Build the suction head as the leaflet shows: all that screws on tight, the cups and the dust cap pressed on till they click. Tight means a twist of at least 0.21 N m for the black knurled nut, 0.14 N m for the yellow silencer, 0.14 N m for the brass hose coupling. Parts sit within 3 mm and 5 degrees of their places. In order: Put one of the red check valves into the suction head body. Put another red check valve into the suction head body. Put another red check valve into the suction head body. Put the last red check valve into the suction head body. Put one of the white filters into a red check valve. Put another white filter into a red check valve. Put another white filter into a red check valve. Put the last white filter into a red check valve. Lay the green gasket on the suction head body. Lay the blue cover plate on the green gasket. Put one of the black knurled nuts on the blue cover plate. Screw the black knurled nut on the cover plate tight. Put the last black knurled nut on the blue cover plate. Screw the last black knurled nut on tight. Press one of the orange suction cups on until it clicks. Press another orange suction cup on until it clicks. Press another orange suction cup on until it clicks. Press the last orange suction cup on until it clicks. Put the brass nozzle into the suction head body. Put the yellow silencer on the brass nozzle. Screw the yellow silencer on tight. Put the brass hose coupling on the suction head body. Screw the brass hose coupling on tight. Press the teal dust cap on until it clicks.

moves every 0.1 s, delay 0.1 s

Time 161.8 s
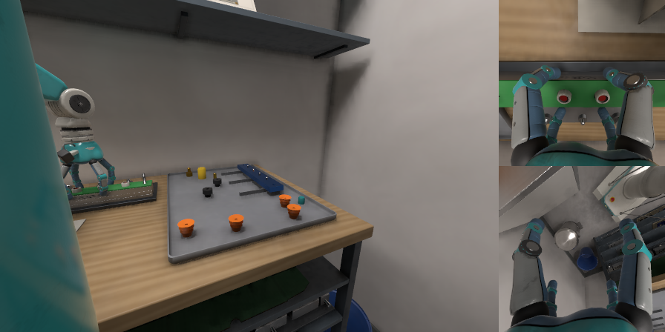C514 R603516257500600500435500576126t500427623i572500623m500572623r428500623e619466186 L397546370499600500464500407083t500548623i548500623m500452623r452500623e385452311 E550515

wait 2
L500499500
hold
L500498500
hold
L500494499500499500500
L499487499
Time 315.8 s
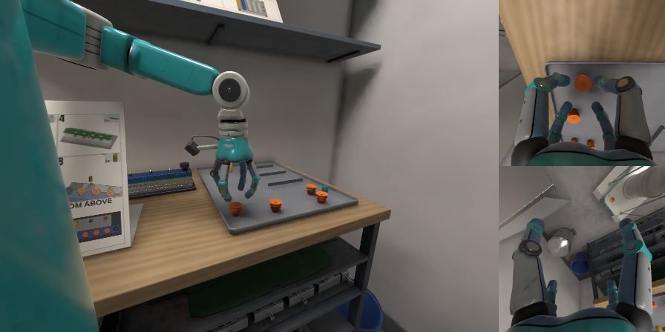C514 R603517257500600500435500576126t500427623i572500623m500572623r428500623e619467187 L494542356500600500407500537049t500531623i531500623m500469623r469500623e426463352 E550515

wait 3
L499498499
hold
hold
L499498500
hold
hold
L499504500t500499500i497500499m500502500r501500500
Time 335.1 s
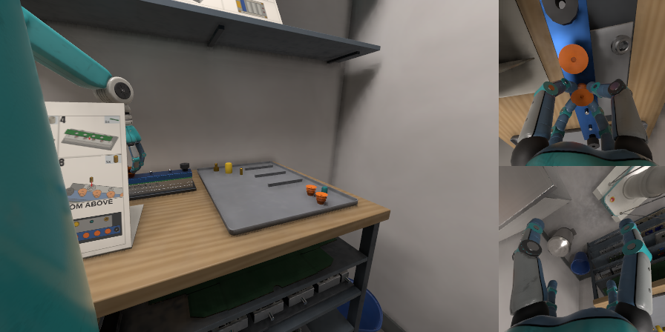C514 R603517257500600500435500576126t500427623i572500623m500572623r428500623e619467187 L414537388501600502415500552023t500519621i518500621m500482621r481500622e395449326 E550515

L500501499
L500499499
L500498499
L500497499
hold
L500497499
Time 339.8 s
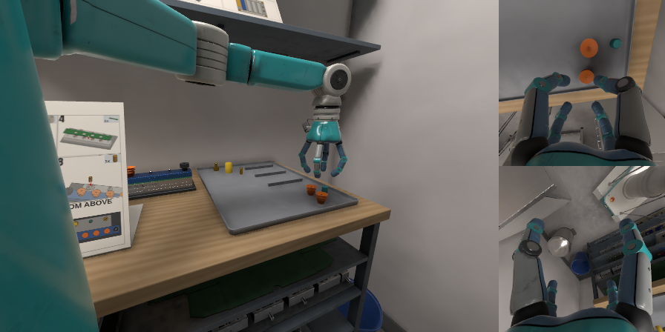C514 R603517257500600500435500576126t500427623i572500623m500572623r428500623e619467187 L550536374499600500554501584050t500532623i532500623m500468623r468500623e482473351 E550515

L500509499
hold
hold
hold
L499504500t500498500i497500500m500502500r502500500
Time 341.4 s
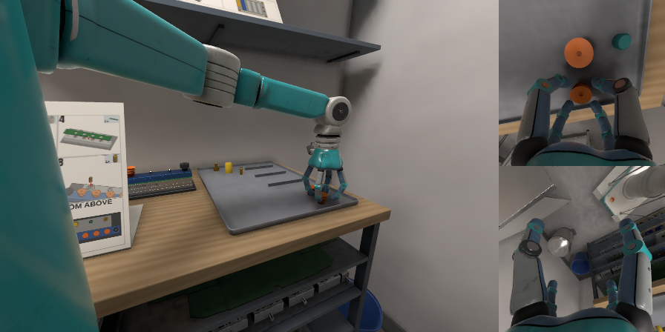C514 R603517257500600500435500576126t500427623i572500623m500572623r428500623e619467187 L552551374500600500559500580042t500528623i528500623m500472623r472500623e485482350 E550515

Lt500487500i488500500m500512500r512500500
Lt500497499i497500499m500503499r503500499
Lt500496497i493500497m500508496r506500497
Lt500494496i491500495m500510495r508500496
L499498499t500494497i492500496m500509496r507500497
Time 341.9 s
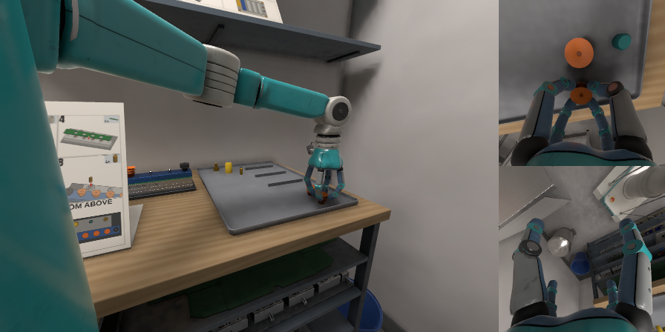C514 R603517257500600500435500576126t500427623i572500623m500572623r428500623e619467187 L552551374500600500559500580027t500519623i521500623m500479623r480500623e485482350 E550515

L499494499t500496498i494500497m500507497r505500498
L499488500t500497499i496500499m500505498r504500499
L499478500
L499472499
L500474499i495500498r504500498
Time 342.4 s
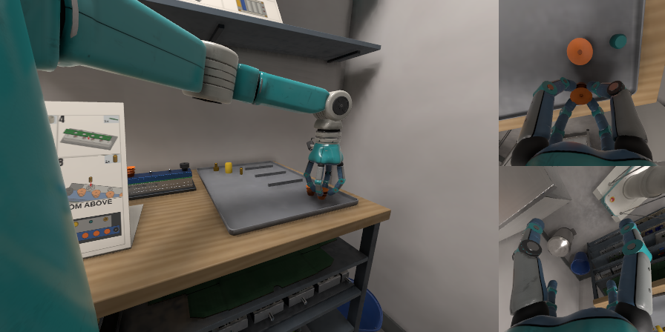C514 R603517257500600500435500576126t500427623i572500623m500572623r428500623e619467187 L552546374500600499559500580026t500519623i520500623m500480623r481500623e484479350 E550515

L499482499
L499490500
hold
hold
hold
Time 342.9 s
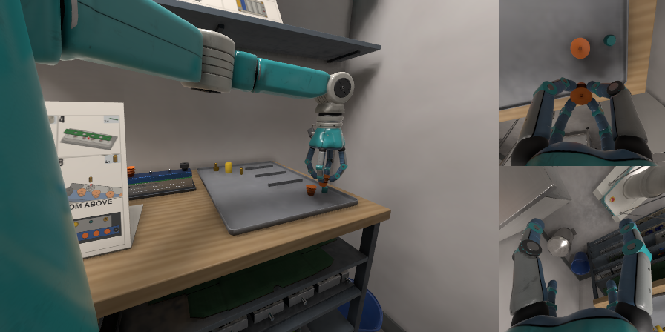C514 R603517257500600500435500576126t500427623i572500623m500572623r428500623e619467187 L552538374500600499559500580026t500519623i520500623m500480623r481500623e484475351 E550515

hold
hold
L499499499
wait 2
L496489500
L491479501500498500500
Re500500499 L479473502500496500500e477481508
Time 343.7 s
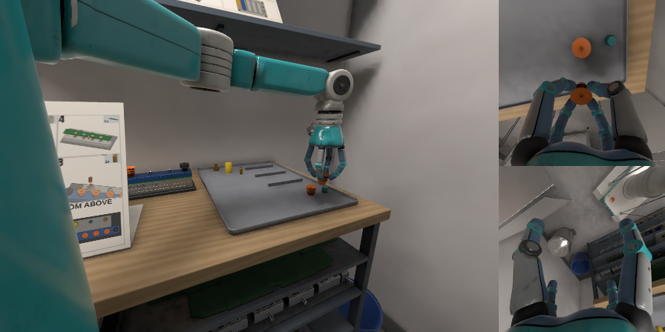C514 R603517257500600500435500576126t500427623i572500623m500572623r428500623e619467187 L551536374500600500559500581026t500519623i520500623m500480623r481500623e483475351 E550515

L465472504500495500500
L455479507500494500500
L450488508499494500500
L449494508499494500500
L449497508500494500500
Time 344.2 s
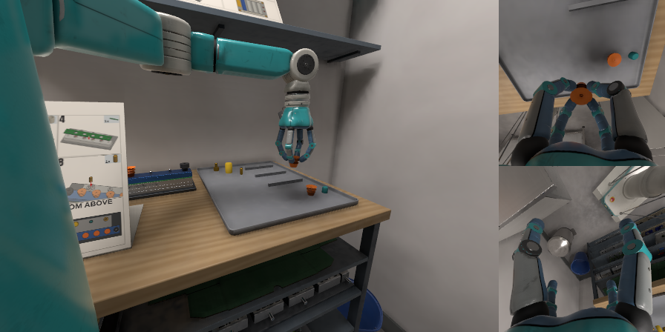C514 R603517257500600500435500576126t500427623i572500623m500572623r428500623e619467187 L529526377500600499550501587026t500519623i520500623m500480623r481500623e463466356 E550515

L448498507500495500500
L447499507499495500500
L447499508499494500500e456490492
L448498508499494500500
L449497508499494500500
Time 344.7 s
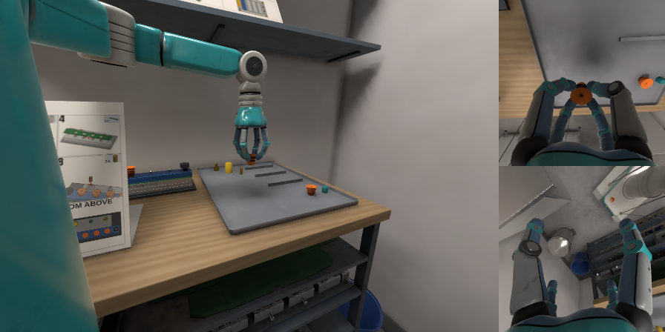C514 R603517257500600500435500576126t500427623i572500623m500572623r428500623e619467187 L501526382501600498540501592026t500519623i520500623m500480623r481500623e437462354 E550515

L448498508500494500500
L448498508500494500500
L448498508499494500500
L448498508499495501500
L448499508499495501500
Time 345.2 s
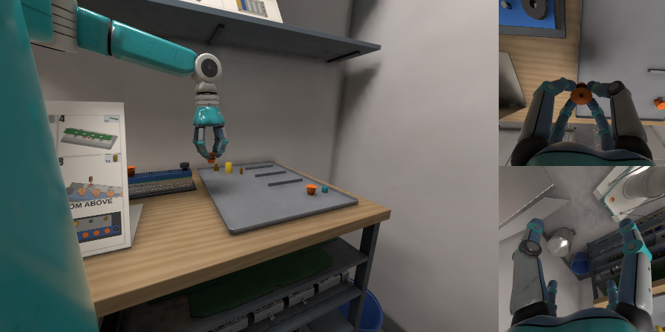C514 R603517257500600500435500576126t500427623i572500623m500572623r428500623e619467187 L472525386501600497529502596026t500519623i520500623m500480623r481500623e416457346 E550515

L448499508500494500500
L448498507500494500500
L448498507499494500500
L449498508499494500500
L451500508500495500500t500496498i495501498r503501499
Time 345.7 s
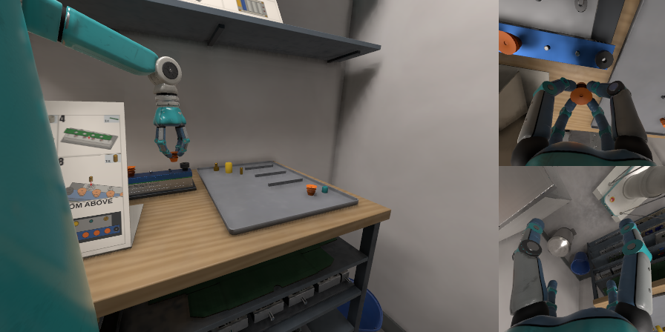C514 R603517257500600500435500576126t500427623i572500623m500572623r428500623e619467187 L444525390502600496519503598026t500519623i520500623m500480623r481500623e404452336 E550515

L456501507500495501500
L469503505500496501500
L482505502500498500500
L492503501500499500500
L497500500
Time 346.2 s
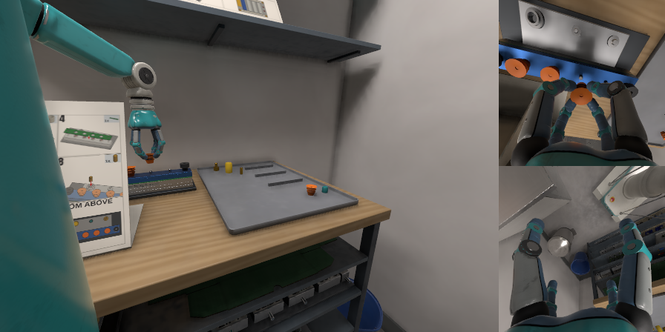C514 R603517257500600500435500576126t500427623i572500623m500572623r428500623e619467187 L427528393502600496512504599026t500519623i520500623m500480623r480500623e400450331 E550515

hold
hold
L501505499t500495498i493501497m501507497r505501498
L501512498t500491496i488501494m501513494r511501495
L500513499t500489494i484501492m501517492r515501493
L500510500t500489495i484501493r515501494
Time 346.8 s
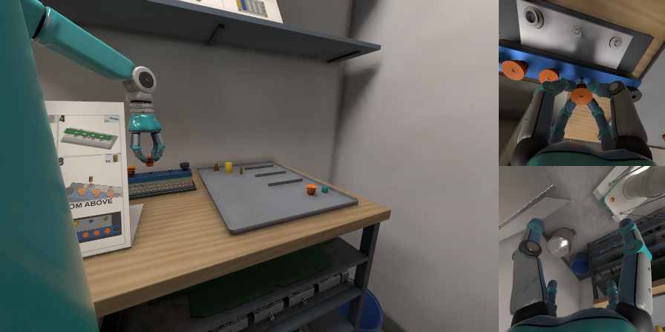C514 R603517257500600500435500576126t500427623i572500623m500572623r428500623e619467187 L427531393501600496511504599025t500519623i520500622m500480622r481500622e400451332 E550515

L500508499i485501493r514501494
L500508499i485501493r514501493
L500508499i485501493r514501493
L500509499t500488494i483501492m501518491r516501492
L500507499t500486493i481501490m501520489r518501490
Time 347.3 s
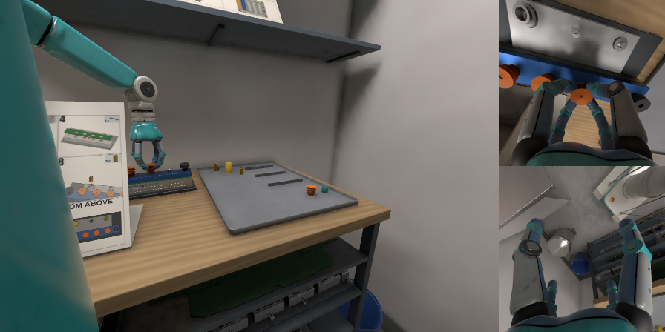C514 R603517257500600500435500576126t500427623i572500623m500572623r428500623e619467187 L427536393501600497511503599024t500518622i519500622m500481622r482500622e401452333 E550515

L500508499t500484492i479501489m501522488r520501489
L501508498t500485492i479501489r519501490
Li479501489r519501490
Lr521500489
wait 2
L501505498
L501503498
L501502499
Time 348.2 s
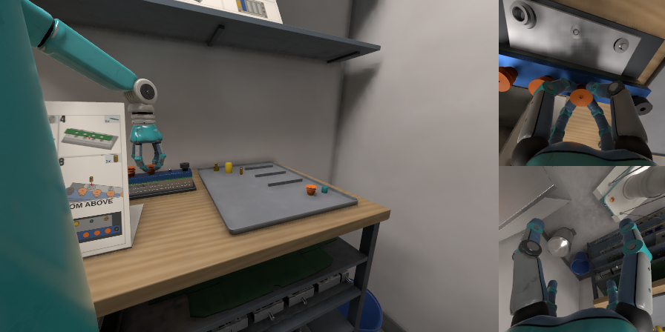C514 R603517257500600500435500576126t500427623i572500623m500572623r428500623e619467187 L426537393501600497511503599023t500518622i519500621m500482621r483500621e402452334 E550515

L501500498
L501498498
L501497499
hold
L501497498
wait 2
Lt500492497i488500495m500512495r511500495
L501498498t500501500i499500500m500501500r501500500
Lt500501500i501500500m500499500r499500500
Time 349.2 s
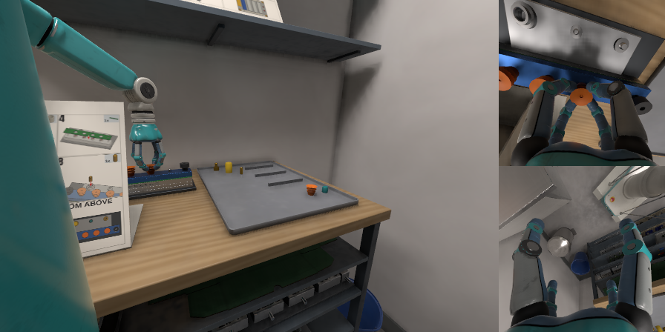C514 R603517257500600500435500576126t500427623i572500623m500572623r428500623e619467187 L426537393501600497511503599025t500519623i520500622m500481622r482500622e401452333 E550515

L501498499t500502500i502500500m500497500r498500500
Lt500503500i503500500m500496500r497500500
Lt500505500i505500500m500494500r494500500
Lt500505500i506500500r494500500
Lt500504500i504500500r495500500
L499497499m500498501r497500501
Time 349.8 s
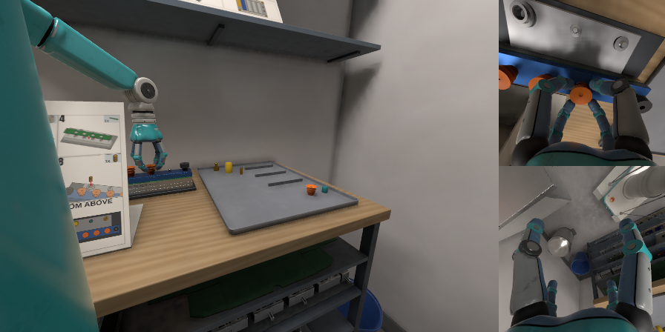C514 R603517257500600500435500576126t500427623i572500623m500572623r428500623e619467187 L427536393501600496511504599036t500525623i526500623m500475622r476500622e401452333 E550515

L499490499m500498501r498500501
L500481499
L507475498500498500500r499500500
L516474495500495500500t500501500
L529482492500494500500
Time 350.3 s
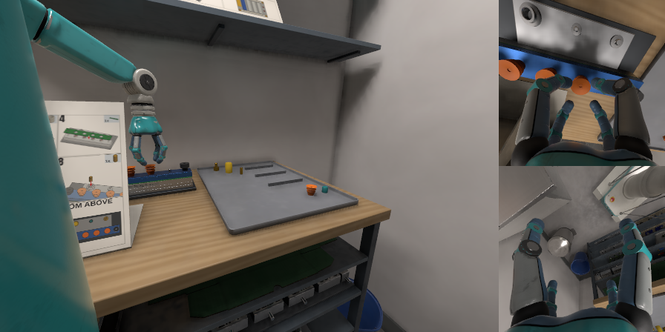C514 R603517257500600500435500576126t500427623i572500623m500572623r428500623e619467187 L428530392502600496510503599041t500527623i528500623m500473623r473500623e401450332 E550515

L540490490500493500500
L547496488500492500500
L550498487501492500500
L551499486501492500500
L551498486500492500500t500503500i503500500m500497500r497500500
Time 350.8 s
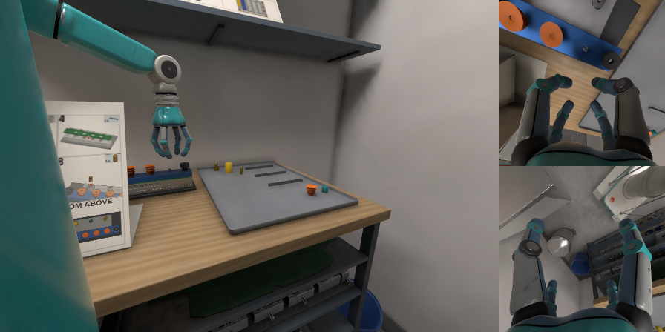C514 R603517257500600500435500576126t500427623i572500623m500572623r428500623e619467187 L450525387502600497497503600042t500528623i528500623m500473623r472500623e404452335 E550515

L551498487500492500500
L551498487500492500500m500497500e526509520
L551499486500491500500e529507519
L551498486501491500500
L551499486500492500500
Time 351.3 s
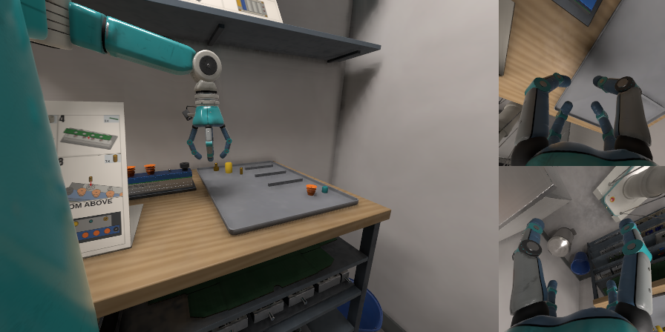C514 R603517257500600500435500576126t500427623i572500623m500572623r428500623e619467187 L479525380501600498481502598048t500531623i530500623m500469623r470500623e416457346 E550515

L550498487500492500500
L549498487501492500500
L544498488500493500500
L533499491500495500500
L520499494500497500500
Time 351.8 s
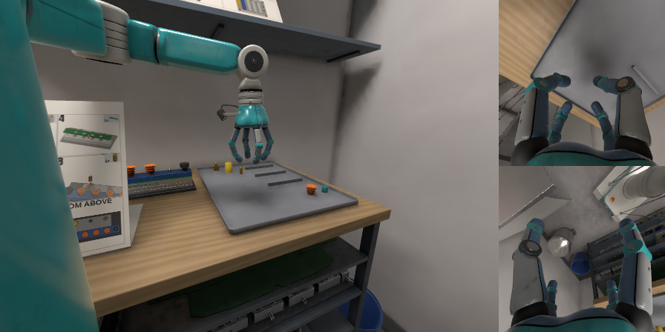C514 R603517257500600500435500576126t500427623i572500623m500572623r428500623e619467187 L506525373500600499467501594048t500531623i530500623m500469623r469500623e436462354 E550515

L508498497
hold
hold
hold
B504500500
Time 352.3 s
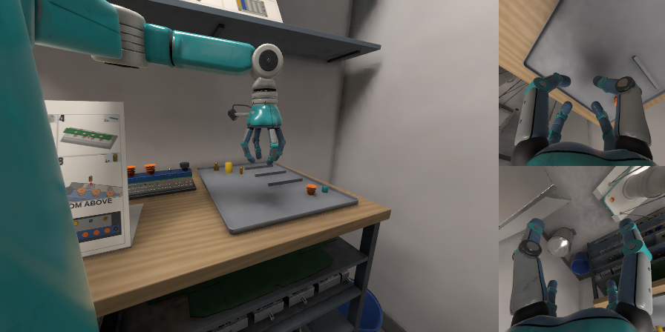C514 R603517257500600500435500576126t500427623i572500623m500572623r428500623e619467187 L512525372500600499464501593048t500531623i530500623m500469623r469500623e442463355 E550515

B516500499
B531500498
L503501502500500500500 B543500498
B548500497
B546500496
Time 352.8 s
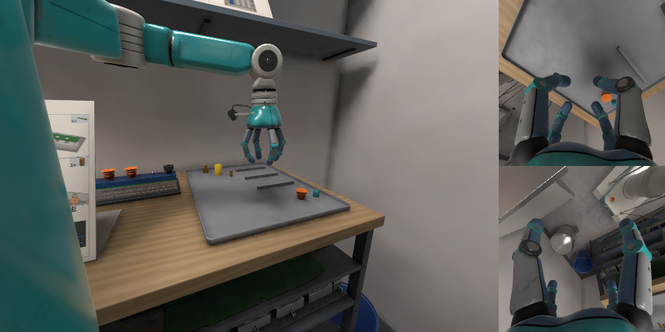C514 R603517257500600500435500576126t500427623i572500623m500572623r428500623e617466185 L512525372500600499464501593048t500531623i530500623m500469623r469500623e439463353 E550515

L498497498 B539500497
B525499498
hold
hold
hold
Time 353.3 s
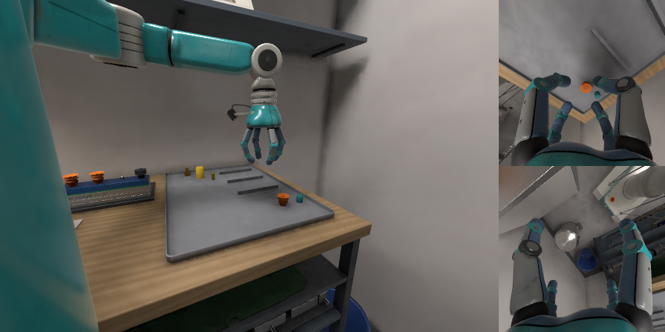C514 R603517257500600500435500576126t500427623i572500623m500572623r428500623e619466186 L511525372500600499464501593048t500531623i530500623m500469623r469500623e441463355 E550515

hold
hold
hold
hold
hold
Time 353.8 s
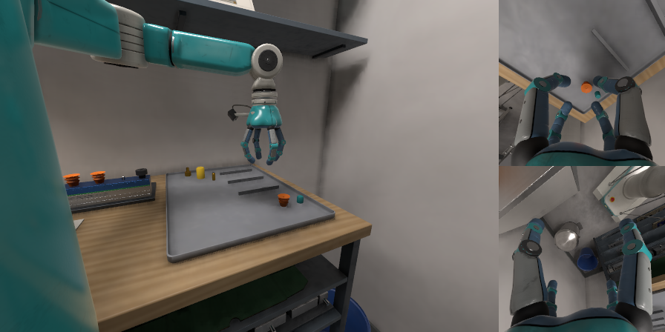C514 R603517257500600500435500576126t500427623i572500623m500572623r428500623e619467187 L512525372500600499464501593048t500531623i530500623m500469623r469500623e441463355 E550515

hold
hold
L506500498500499500500 B500500500
L514503496500497500500
L524512495500494500500
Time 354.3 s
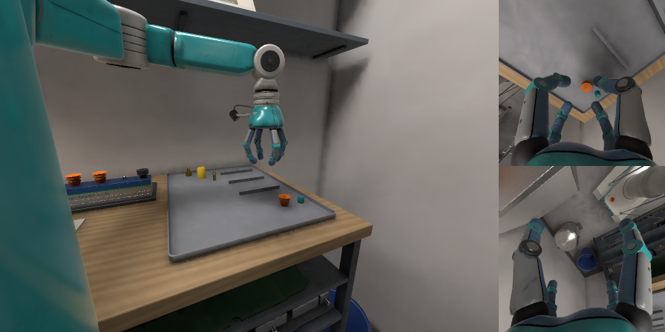C514 R603517257500600500435500576126t500427623i572500623m500572623r428500623e620467187 L514526372500600499463501593048t500531623i530500623m500469623r469500623e443463356 E550515

L528520494501493500500
L523526495501493500500
R499498499 L516527496500494500500
L508521498500496500500
L502512499
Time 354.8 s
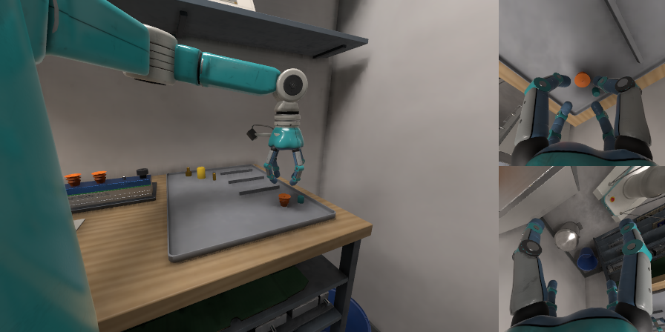C514 R603517257500600500435500576126t500427623i572500623m500572623r428500623e619467187 L526539369500600499453500588048t500531623i530500623m500469623r469500623e455470357 E550515

L499505499
L499500499
hold
L500498500500499500500
hold
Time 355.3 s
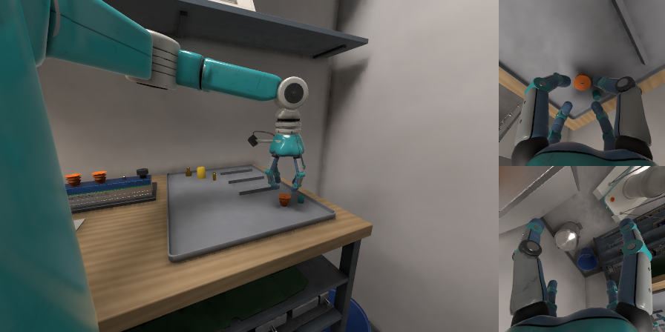C514 R603517257500600500435500576126t500427623i572500623m500572623r428500623e619467187 L526541369500600500452500588048t500531623i530500623m500469623r469500623e456472357 E550515

hold
L499498499
hold
L499501499t500499500i498500500m500503499r502500500
L499507499t500495499i493500498m500508498r508500498
L499512500t500499500i499500500m500502500r502500500
L499514500t500496500i494500499m500506499r506500499
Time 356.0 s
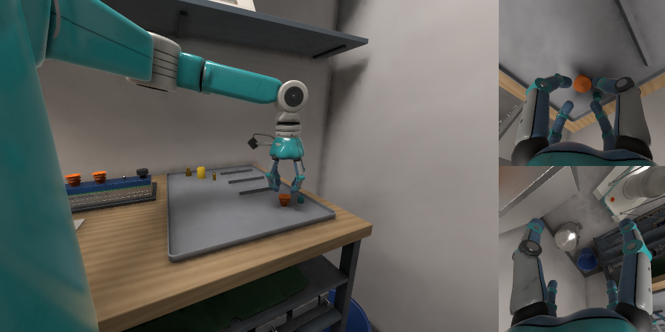C514 R603517257500600500435500576126t500427623i572500623m500572623r428500623e619467187 L526544369500600500451500587041t500528622i527500622m500473622r473500622e456473357 E550515

L499513499t500500501i500500501m500501500r500500501
L499509499t500496499i494500499m500506498r506500498
L499505499t500501500i503500501m500497501r497500501
L499502500
hold
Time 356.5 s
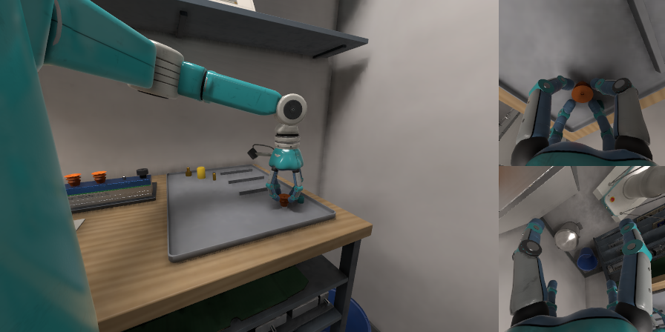C514 R603517257500600500435500576126t500427623i572500623m500572623r428500623e619467187 L526550369500600500451500587038t500526622i525500622m500475622r475500622e457477357 E550515

hold
Lt500497500i496500500m500504500r504500500
Lt500489500i489500500m500512500r512500500
Li488500500r512500500
Lt500492501m500508500r506500500
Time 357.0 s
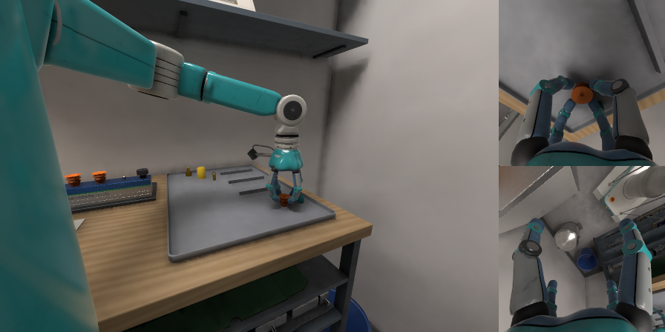C514 R603517257500600500435500576126t500427623i572500623m500572623r428500623e619467187 L526550369500600500451500587029t500521623i522500623m500479623r479500624e457477357 E550515

Lt500499498i496500497m500505497r505500497
Lt500496497i493500496m500508495r508500495
L499498499
L499494499t500496498i494500497m500507497
L499488499r507500497e499491500
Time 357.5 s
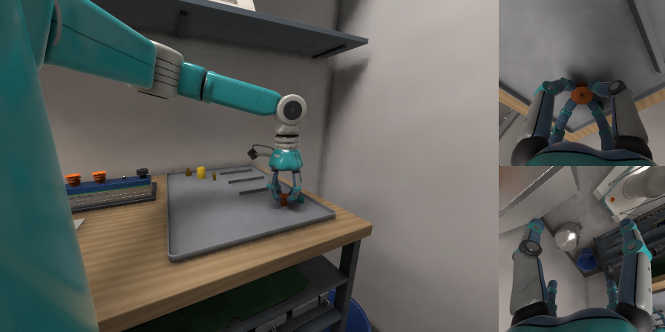C514 R603517257500600500435500576126t500427623i572500623m500572623r428500623e619467187 L525550369500600500451500587026t500520623i520500623m500481623r481500623e457477357 E550515

L500478499
L500471499
L499474499
L499482500
L499490500
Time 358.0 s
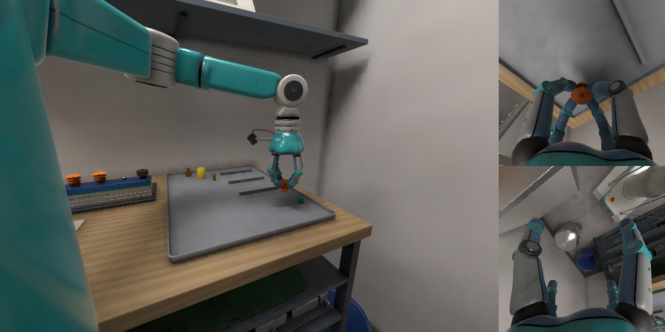C514 R603517257500600500435500576126t500427623i572500623m500572623r428500623e619467187 L525539369500600500451500587026t500520622i520500622m500480623r481500623e455472357 E550515

hold
hold
L500498499
hold
hold
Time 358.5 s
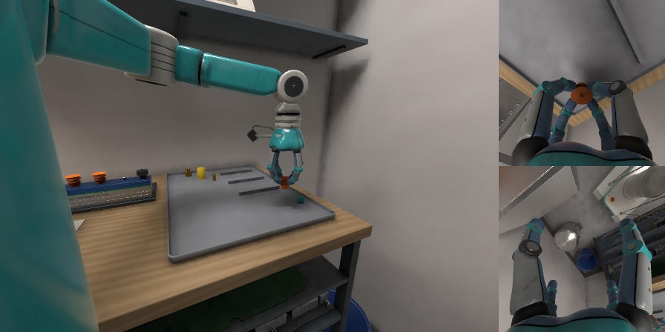C514 R603517257500600500435500576126t500427623i572500623m500572623r428500623e619467187 L526538369500600500451500587026t500520622i520500622m500480623r481500623e455471357 E550515

L499498500
L499497500
hold
hold
hold
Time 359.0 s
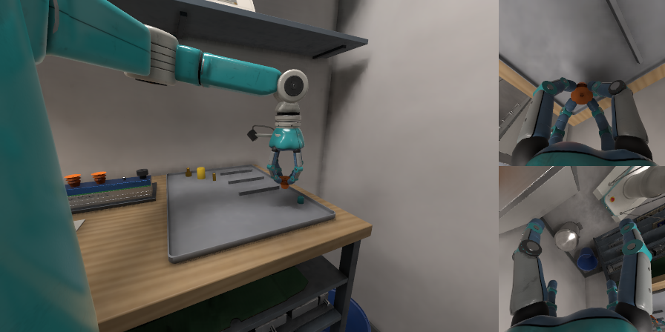C514 R603517257500600500435500576126t500427623i572500623m500572623r428500623e619467187 L525538369500600500451500587026t500520622i520500622m500480623r481500623e455471357 E550515

L496488499500498500500
L490478500500496500500
L475472501501493499500
L461473502500491499500
L451480504500490500500i494501498r506501498
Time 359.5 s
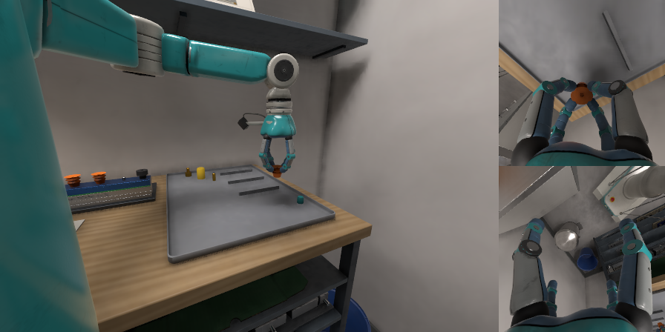C514 R603517257500600500435500576126t500427623i572500623m500572623r428500623e619467187 L518529370501600500444500583026t500520622i520500622m500480623r481500623e449467357 E550515

L446490504500489500500
L445496504500489500500
L445497504500490500500
L444498504499490500500
L444498504499490500500
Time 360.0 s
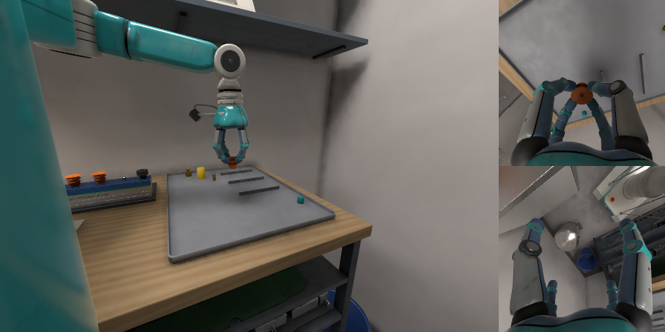C514 R603517257500600500435500576126t500427623i572500623m500572623r428500623e619467187 L489525372501600500429500570026t500520622i520500622m500481623r480500623e423460350 E550515

L445498504500490500500
L445498504500489500500
L445499504500489500500
L445499504500490500500e473489471
L445498505500490500500t500496498i494501497r506501497
